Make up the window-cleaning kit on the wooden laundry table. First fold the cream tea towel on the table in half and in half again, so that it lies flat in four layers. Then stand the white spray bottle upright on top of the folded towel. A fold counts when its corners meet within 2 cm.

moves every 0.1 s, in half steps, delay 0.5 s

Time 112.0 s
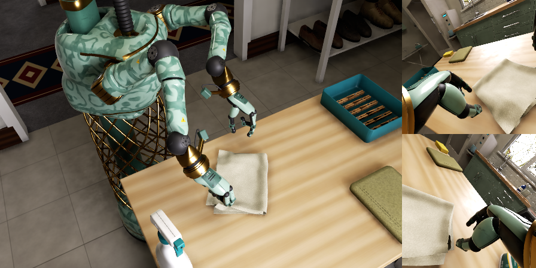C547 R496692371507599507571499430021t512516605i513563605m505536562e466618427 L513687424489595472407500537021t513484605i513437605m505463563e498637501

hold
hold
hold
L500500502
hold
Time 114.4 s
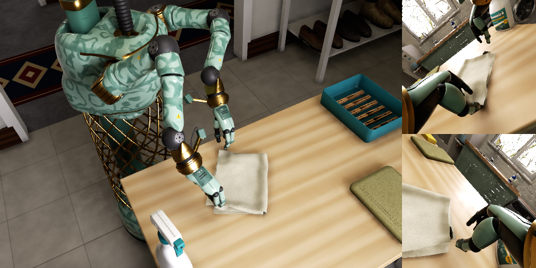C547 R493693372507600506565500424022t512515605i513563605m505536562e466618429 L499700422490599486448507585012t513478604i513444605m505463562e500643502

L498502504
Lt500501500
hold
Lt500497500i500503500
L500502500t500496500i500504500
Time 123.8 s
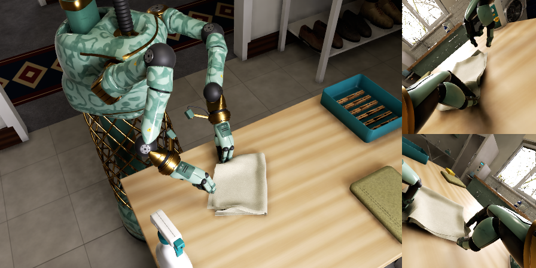C547 R488695383532595506584475453020t513517604i513562606m505537562e464619421 L500706413490599487451507587000t513468605i514457605m505462553e496649493

R508508537501466488500t501498500i500502500
R510514535501472490500t501496500i500504500
R512522535501480492500t500497500
R511526529501488494500t500498500
R508526519
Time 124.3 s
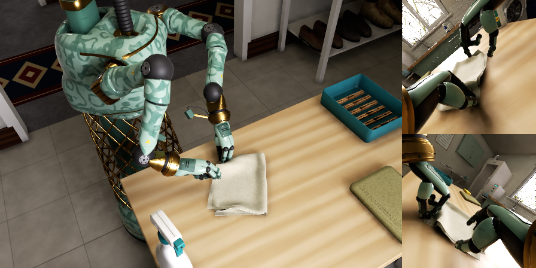C547 R491697393540590518591463482026t512513604i513566606m505537562e463623414 L500706413490599487451507587000t513468605i514457605m505462553e496649493

R505518511
hold
R500504504
Rt500498500
Rt500499500i500499500
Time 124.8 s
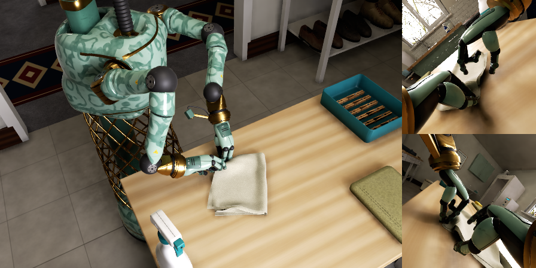C547 R494702401542587525590457497032t513509604i513570606m505537562e465629412 L500706413490599487451507587000t513468605i514457605m505462553e496649493

R504502504
R505500507t501502501i500498500
R511500507t501504500i500497500
R516502506t501511499i501491499m501500498
R518502504t501516497i501485497m501500497
R520500502t501519496i502482496
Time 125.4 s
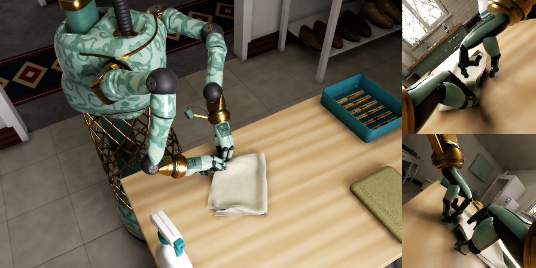C547 R494703401542587525590458498030t512511604i513569606m505537562e466629412 L500706413490599487451507587000t513468605i514457605m505462553e496649493

R518500500t499496501i499502501m500500502
R516500500
R510500501
R506498501
R504498500
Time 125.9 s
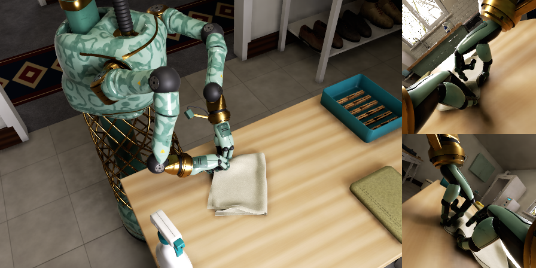C547 R500703402542587525590457497004t514528602i514552603m506537560e467629414 L500706413490599487451507587000t513468605i514457605m505462553e496649493

hold
hold
hold
hold
hold
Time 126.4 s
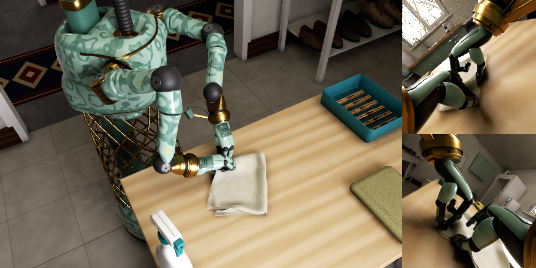C547 R502703402542587525590457497021t512516605i513562606m505537563e467629414 L500706413490599487451507587000t513468605i514457605m505462553e496649493

R500500500
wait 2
R498500502t500504500i500497500
R498498502t500506500i500494500
hold
R498498500t500505500i500494500
R496498500t500505500i500494500
R496498502i500494500
R494498503t500504500i500493500
